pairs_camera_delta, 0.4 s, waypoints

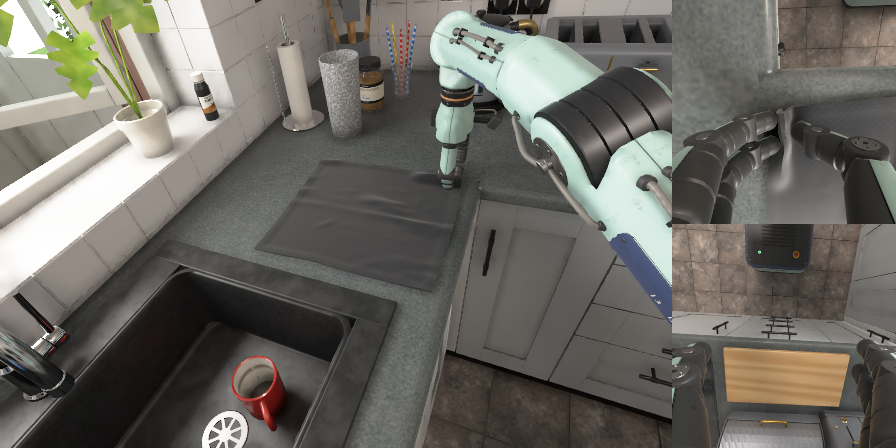R 717 -165 323, 13 73 67, -91 -19 38, 152, tips 0 -92 177, 15 90 178, -15 90 178. L 251 -106 828, 14 72 68, -37 68 -64, 12, tips 0 19 176, 15 -17 178, -15 -16 178. Camera 1449, -13 -73 -67

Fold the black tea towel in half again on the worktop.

R: position x=+0 y=+0 z=+0 | L: position x=-2 y=+4 z=-2 rotation rx=-0.8 ry=+0.1 rz=+0.4 grip=-12 thumb thumb_x=+0 thumb_y=-6 thumb_z=+1 index index_x=+0 index_y=+8 index_z=+0 middle middle_x=+0 middle_y=+8 middle_z=+0
